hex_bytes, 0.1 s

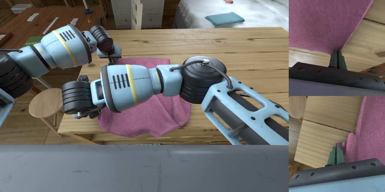R -209 430 202, -21 93 29, 86 4 51, 3. L -175 429 522, -2 88 47, -100 0 -4, 3. Base. Head 0 58. Camera 1267, 0 85 53, 100 0 0

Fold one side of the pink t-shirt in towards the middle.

80080D800800800800FFF8007F3807800800800F44800800800800800
